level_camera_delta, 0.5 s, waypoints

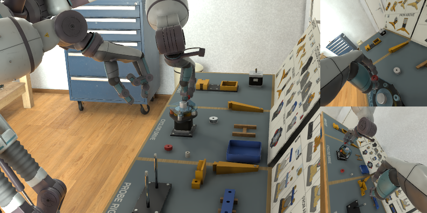R -79 437 1178, 29 95 -14, 85 -20 48, 10, tips 21 36 153, 24 79 155, 9 55 93. L 68 578 1546, 0 100 0, -25 0 -97, 18, tips 22 -37 153, 34 -77 154, 9 -76 154. Base. Camera 691, -1 37 93, 100 4 0

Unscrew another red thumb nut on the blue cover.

R500500501t500500500i500500500m500500500 L501497500500569500507t500502499i500497500m500497500 B500500500
